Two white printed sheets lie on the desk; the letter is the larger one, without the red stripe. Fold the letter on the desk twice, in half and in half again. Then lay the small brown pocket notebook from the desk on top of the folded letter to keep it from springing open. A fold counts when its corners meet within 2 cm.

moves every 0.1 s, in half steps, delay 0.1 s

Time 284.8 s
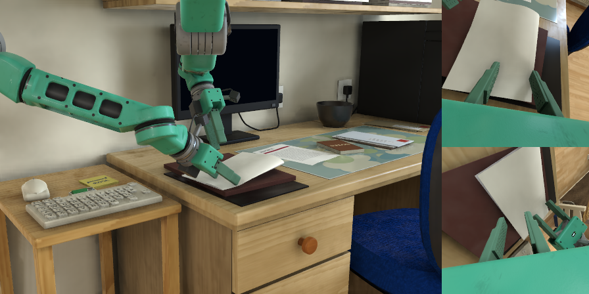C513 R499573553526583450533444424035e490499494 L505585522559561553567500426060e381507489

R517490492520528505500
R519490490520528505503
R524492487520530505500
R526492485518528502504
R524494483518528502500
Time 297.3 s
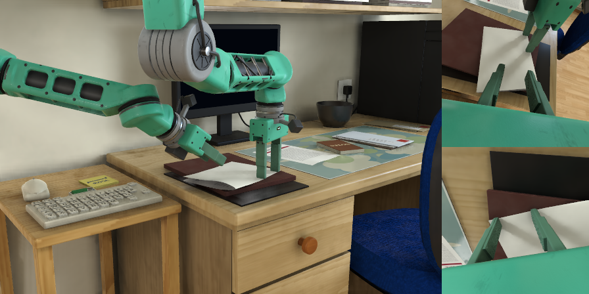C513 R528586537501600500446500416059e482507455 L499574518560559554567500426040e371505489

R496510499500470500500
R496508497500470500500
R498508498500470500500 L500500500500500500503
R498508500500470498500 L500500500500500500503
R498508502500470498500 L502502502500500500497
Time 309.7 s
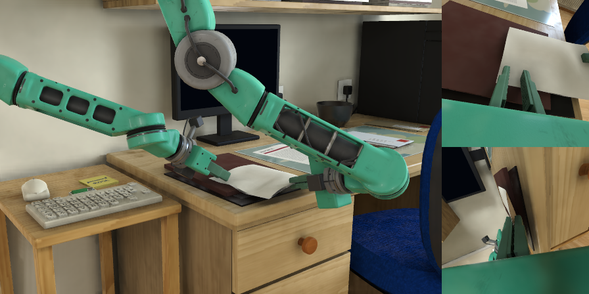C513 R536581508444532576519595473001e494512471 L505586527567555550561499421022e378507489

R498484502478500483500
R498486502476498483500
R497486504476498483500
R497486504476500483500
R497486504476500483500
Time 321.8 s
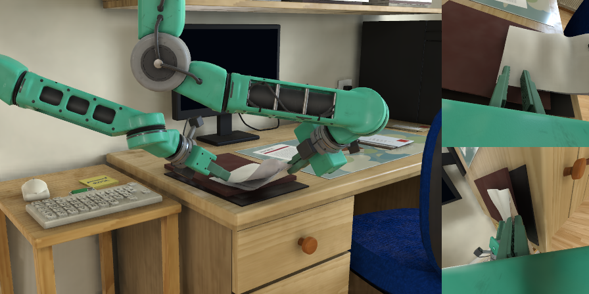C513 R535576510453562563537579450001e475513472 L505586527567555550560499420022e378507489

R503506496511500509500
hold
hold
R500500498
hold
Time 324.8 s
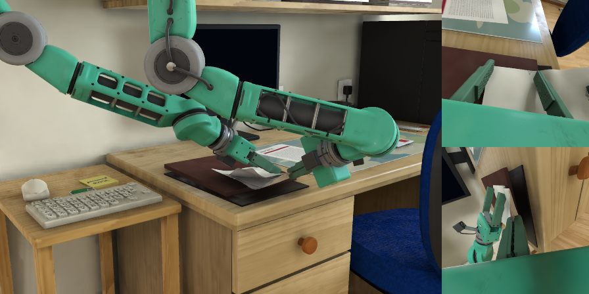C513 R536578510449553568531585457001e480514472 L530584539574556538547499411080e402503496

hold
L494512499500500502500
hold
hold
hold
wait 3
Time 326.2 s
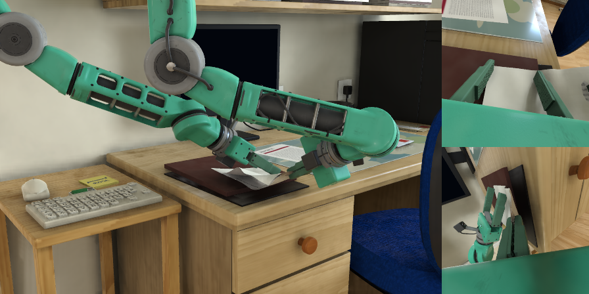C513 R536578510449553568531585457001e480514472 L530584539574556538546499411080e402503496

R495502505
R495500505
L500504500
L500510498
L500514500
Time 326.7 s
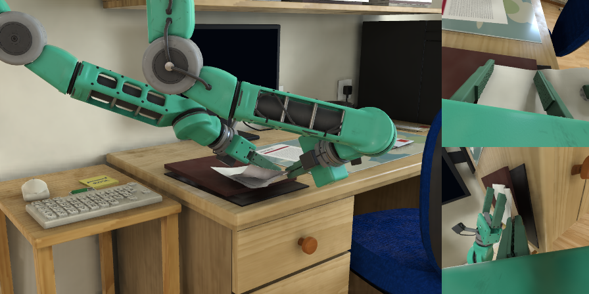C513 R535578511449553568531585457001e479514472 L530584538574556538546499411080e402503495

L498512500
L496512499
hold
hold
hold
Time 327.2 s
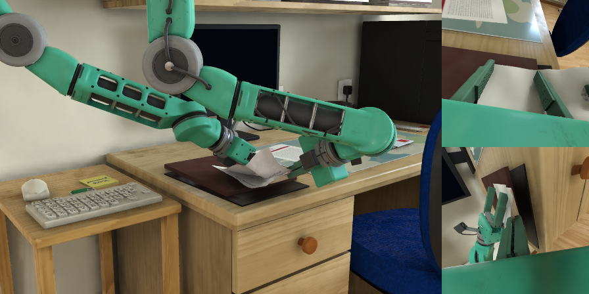C513 R535578511449553568531585457001e479514472 L530585538574555538546500411080e402504495

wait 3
R498498500498498498500
R498494500493498493500
R498492500487498490500
R496490499483496488500
R496488501482496486500
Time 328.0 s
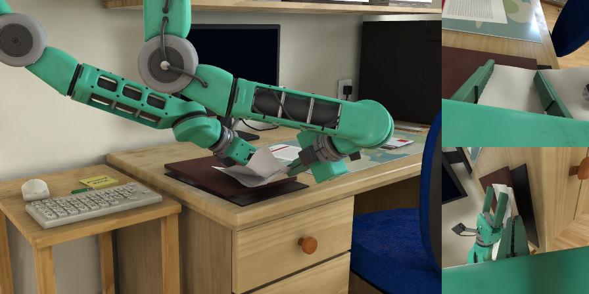C513 R535577511451558565535581454001e476513472 L531585538574555538546499411080e402504495

R496488501480496485500
R496488501478496485500
R496490501478496485500
R494490503478498483500
R494490503478500483500
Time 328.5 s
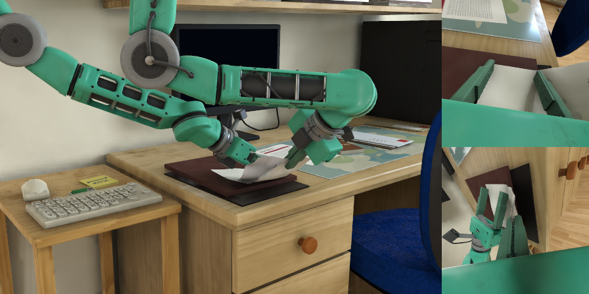C513 R534574512459575552547566442001e469511469 L531585538574555538546499411080e402504495

R496490503478500483500
R496490503478500485500
R495490505478500485500
R495490507478500483500
R495488507478502483500
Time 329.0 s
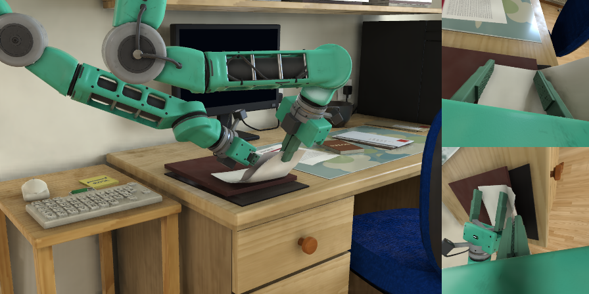C513 R532572514471588537555547431001e462508462 L531585538574555538546499411080e402504495

R492486511478506483500
R492486513480508485500
R492486513480508485500
R492488515478508483500
R490490515478506483500
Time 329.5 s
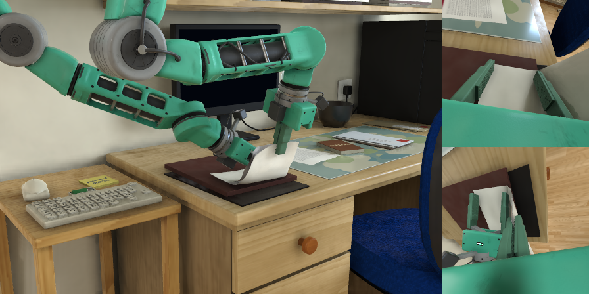C513 R530569517486597520556525421001e463506452 L531584538575555538546499411080e402504496

R492492515480506485500 L494514501
R492492515481506487500
R492490513485504490500
R495492509489502492500
R495494505
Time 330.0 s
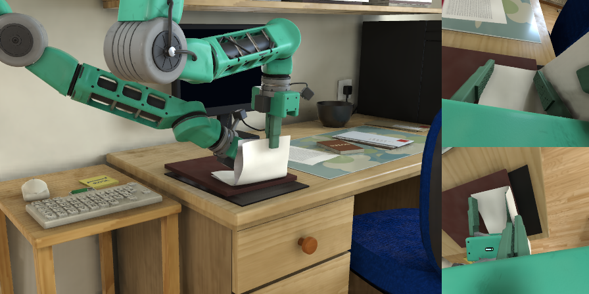C513 R528568521499600504554504416001e471507446 L531584538575555538546498411080e402504496

R498496502498500498500
R500496500
hold
hold
R500498500 L494506499501500504503
L494498499501498504490
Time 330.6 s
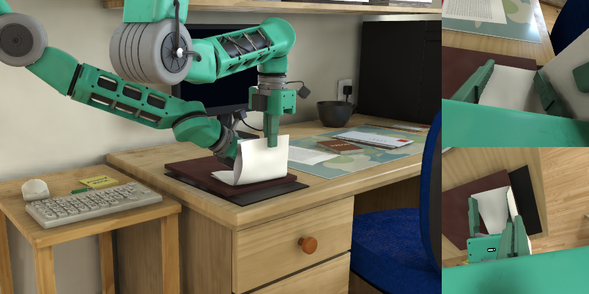C513 R527568522501600501554501416001e473507445 L531584538575555538546498411080e402504496

R500500500 L492488499501498504490
L490480501501498504490
L480480501502498502490
L469484502500498500464
R498502500498500500500 L464492497500496500500
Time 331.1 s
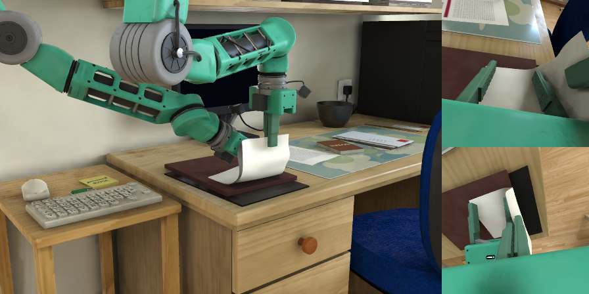C513 R528568522501600501554501416001e473508445 L528581538573556539547500412071e399503495

L465496493500496500460
R500500502496500497500 L465500487
R500500502496500497500 L464500485500498500460
R498500502496500497500 L462502483500496500466
L464500483500496498473
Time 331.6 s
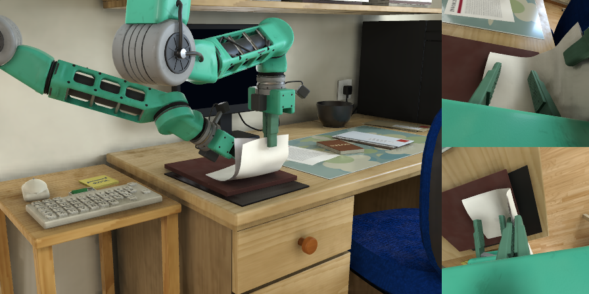C513 R527568522502600499554498416001e474508446 L519580536572556541549500413049e389504492

R500500500496500497500 L464502483500496500500
R500500502 L466504483500496500500
L470504486500496500500
L472508486500496500500
L477506489
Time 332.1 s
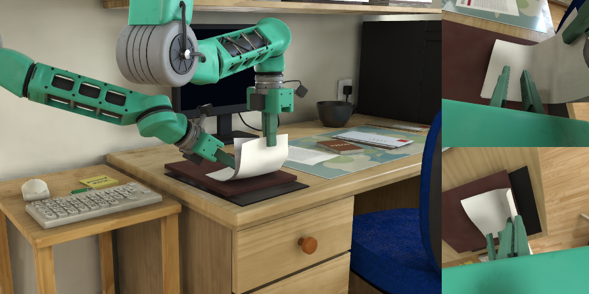C513 R527568523503600497554496416001e475508446 L510581532570556543553500415022e380505490

L481506491500498500500
L491502495
L496500497
hold
hold
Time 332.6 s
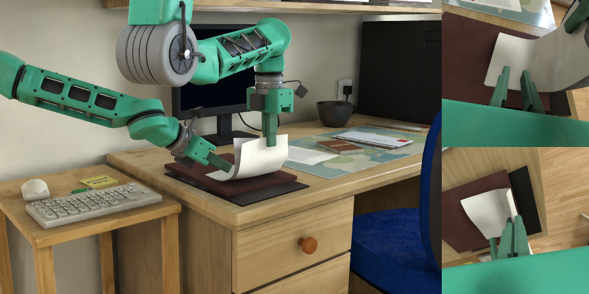C513 R527568523503600497554496416001e475508446 L506582529570556544554500416022e376506489

hold
hold
hold
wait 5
L496502503500498500500
L491502509
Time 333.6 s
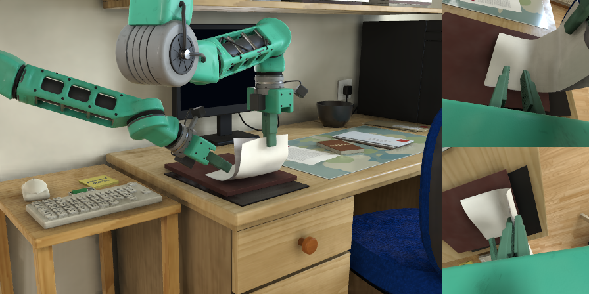C513 R527568523503600497554496416001e475508446 L506582530570556544554500416022e376506489

L486504512502496498500
L486506514502496498500
L488512513500496498500
L492514511500496498500
L493518507
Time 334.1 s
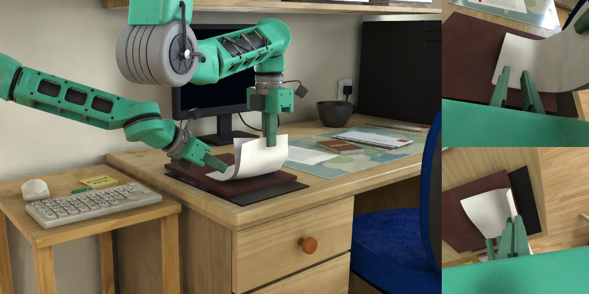C513 R527568522503600497554496416001e475508446 L503583532569555547556500417022e375506489

L496518503
L498516502
L500514500
hold
hold
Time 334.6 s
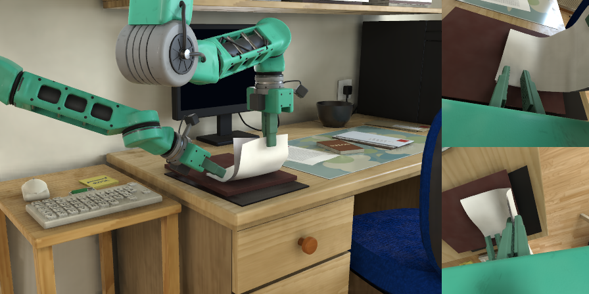C513 R527568523503600497554496416001e475508446 L502586534569554548557499418022e375507489

hold
hold
hold
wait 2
L496514499
R500502498498500500514
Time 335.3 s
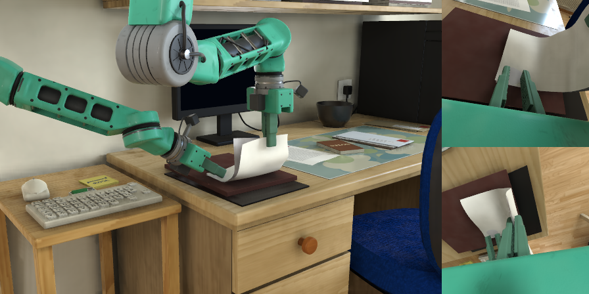C513 R527568523503600497554496416001e475508446 L503586534569554548557500418022e375508489

R500502498498500500508
hold
hold
hold
hold
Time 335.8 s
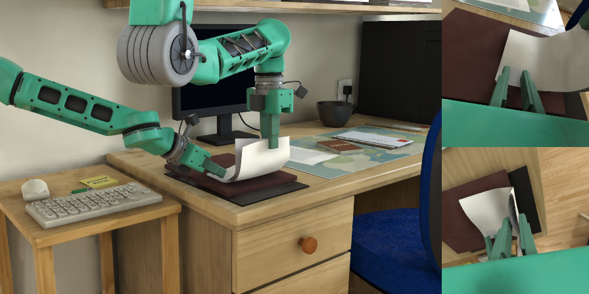C513 R527568522503600496554495416015e475508446 L503586534569554548557500418022e375508489

hold
hold
hold
hold
R498500500
R496500497
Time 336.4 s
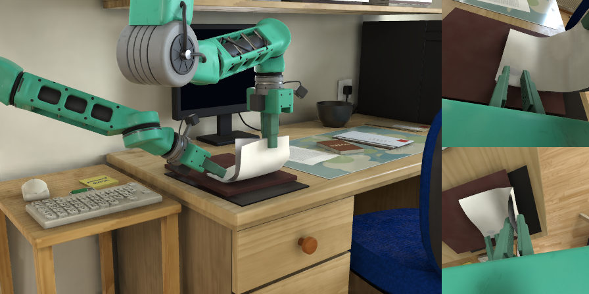C513 R527568522503600496554495416009e476508446 L503586534569554548557500418022e375508489

R493500495502500500500
R487500492
R483500490
R483500488500498500500
R482502486
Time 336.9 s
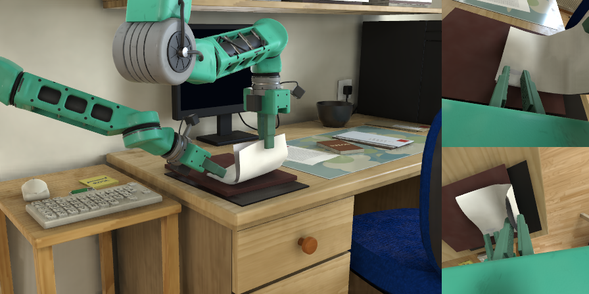C513 R525568521503600497554496416009e474507443 L503586534569554548557500418022e375508489

R482502486502498502500
R481500487
R487500490502498500500
R491500495
hold
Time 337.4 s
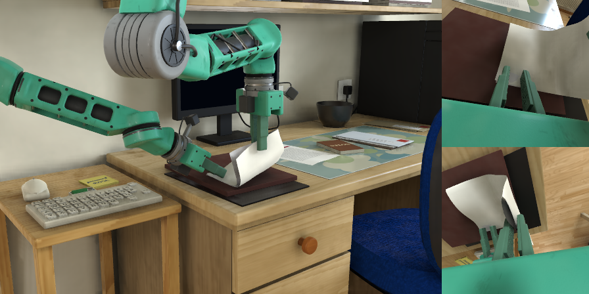C513 R520568518502600498555497417009e472505438 L503586534569554548557500418022e375508489

hold
R500500500
hold
hold
hold
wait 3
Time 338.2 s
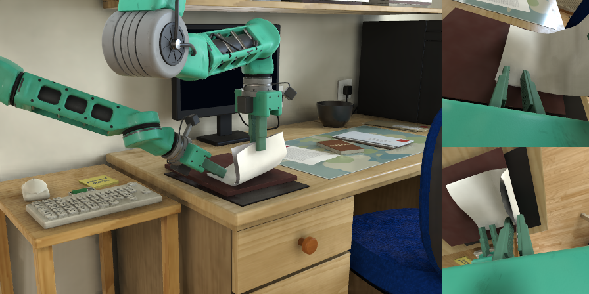C513 R520569517502600498556497417009e472504437 L503586534569554548557500418022e375508489

hold
R502502500505500493500
R504502501510500485500
R502504500513500481500
R504504503513500481500
R504502503513500481500
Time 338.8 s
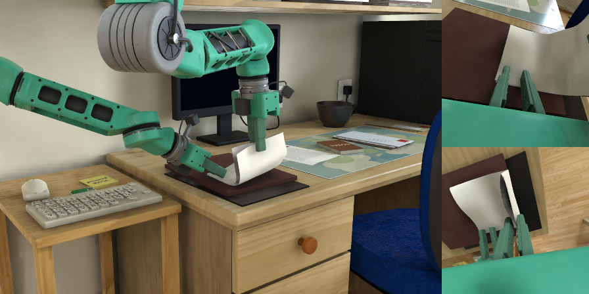C513 R520569518511599504555497417009e471502432 L503586534569554548557500418022e375508489

R504502501512500483500
R502500500509500489500
hold
hold
R500500500500500500491
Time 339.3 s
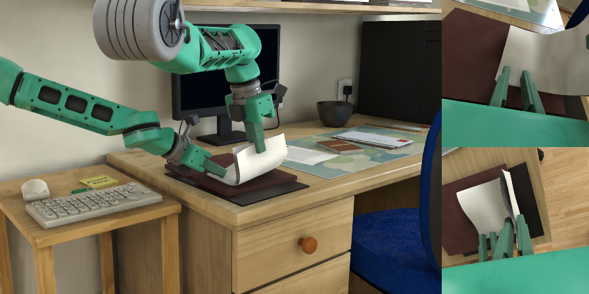C513 R521570518522597512555498417009e472497425 L503586534569554548557500418022e375508489

hold
hold
hold
hold
hold
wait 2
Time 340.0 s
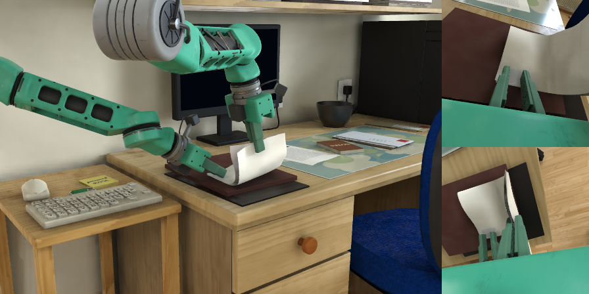C513 R521570518522597512555498417001e472497425 L503586534569554548557500418022e375508489

hold
hold
hold
hold
R497498506494500501500
R494494511488500500500
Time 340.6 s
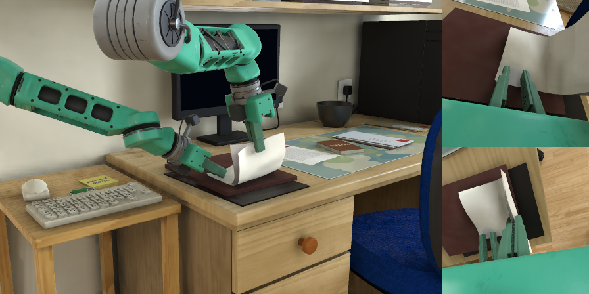C513 R521570518522597512555498417001e472497425 L503586534569554548557500418022e375508489

R493490521484500502500
R489488525479500505500
R488488529475500505500
R486492526473502503500
R487496523474502497500
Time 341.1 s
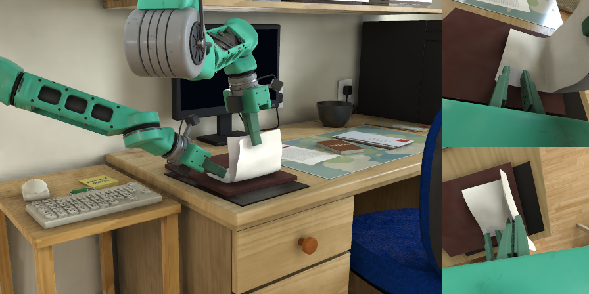C513 R519567523520598497555486418001e481505435 L503586534569554548557500418022e375508489

R487500521475502491500
R487502519475502489500
R487502519475502489500
R488504517475502489500
R488506517475502489500
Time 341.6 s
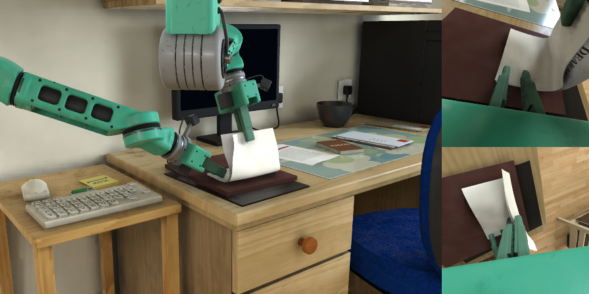C513 R516567529528593476552465422001e490511451 L503586534569554548557500418022e375508489

R490510513477502491500
R491510511481502491500
R493510507485502492500
R494508503489500494500
R496506499492500499500
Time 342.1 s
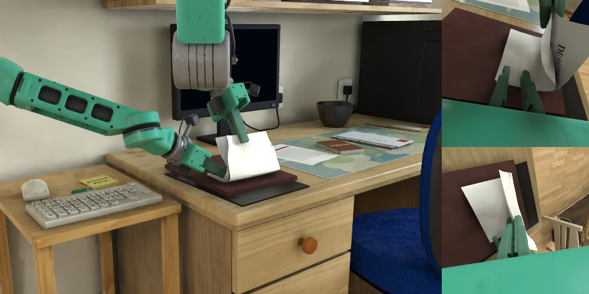C513 R514569533536584459547446430001e492512464 L503586534569554548557500418022e375508489

hold
hold
hold
R498502500496502497500
R496504501493502495500
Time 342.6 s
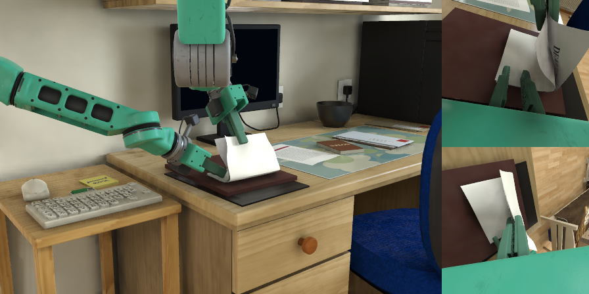C513 R514569533537582457546443432001e492511466 L503586534569554548557500418022e375508489

R495508505491502495500
R495510505489502494500
R495512507487502492500
R493514507485500492500
R493518509485500490500
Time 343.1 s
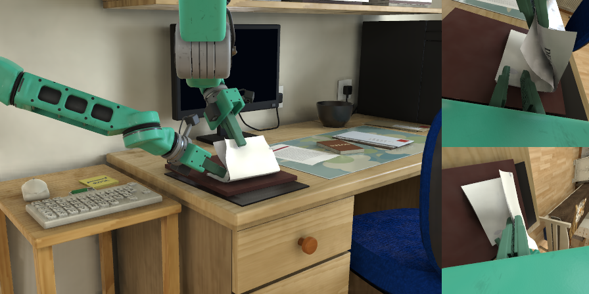C513 R513571534541576449542435437001e492508474 L503586534569554548557500418022e375508489

R493518509485502490500
R493522509489502492500e496484548
R492526511492500497500e497490540
R493532507494500497500e496498534
R493534507496502497500e496504530
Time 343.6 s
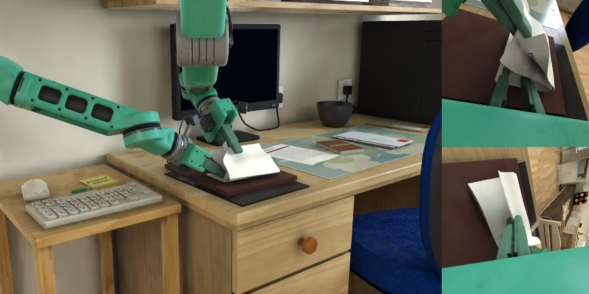C513 R511577537546566441537425445001e491504486 L503586534569554548557500418022e376507489

R495532505
R496530503
R496526501
R496520501
R498512502
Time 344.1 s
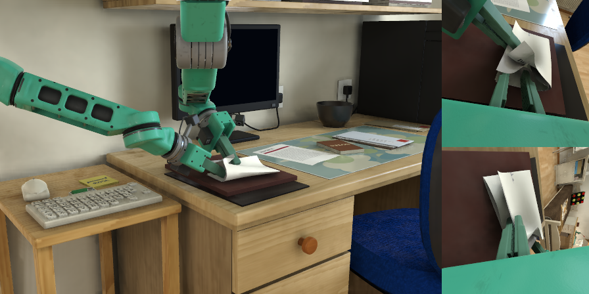C513 R510584538547564439536423446002e490505491 L503586534569554548557500418022e375508489

hold
hold
hold
L492504497
L492496497
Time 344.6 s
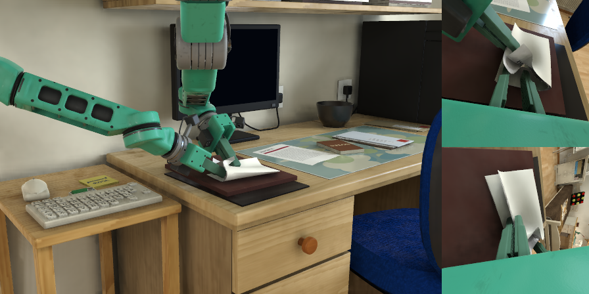C513 R510585539547564439536423447002e490506492 L503586534569554548557499418022e375508489

L489494494
L487494490500500500500
L486494486502500498500
R498504498 L480496483503500496500
L474496481
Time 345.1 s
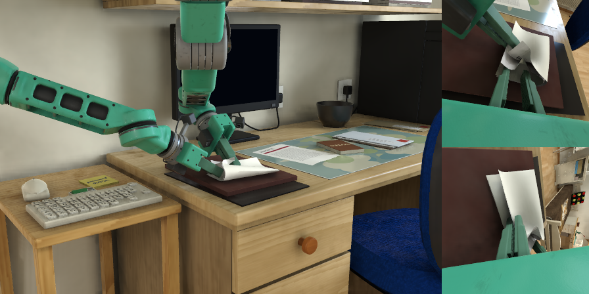C513 R510585539547564439535423446001e490506492 L500585532569554548557500418022e372507489

L473494478502500498503
L477492475502500498500
L479494473503500496509
L485490474
L489486476500500498513
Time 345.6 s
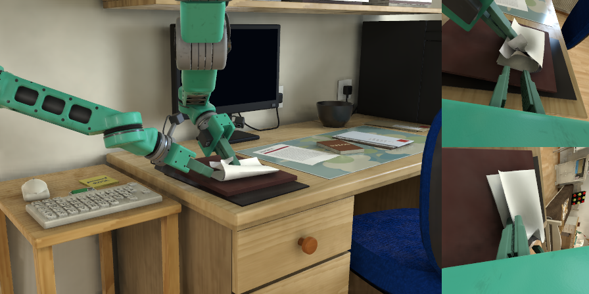C513 R510585539547564439535424446001e490506492 L495583526570551549557500418022e365507488

L495486479500500498500
L496490483
L499494490
hold
L500500500
